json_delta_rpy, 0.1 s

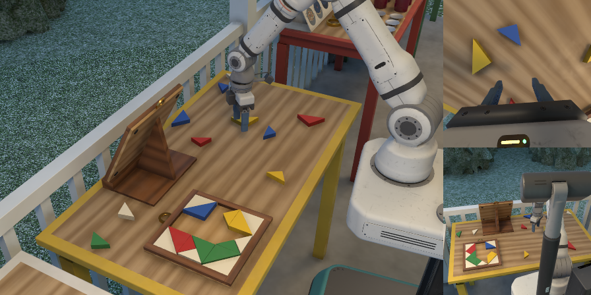R 556 -113 78, 0 1 -100, -62 79 1, 64. Base. Camera 142 1140 960, 29 -75 -60, -94 -35 -1

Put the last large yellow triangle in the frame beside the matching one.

{"arm": {"position": {"x": 3.6, "y": -20.6, "z": -0.3}, "rotation": {"roll": -0.2, "pitch": 0.2, "yaw": -3.7}}}
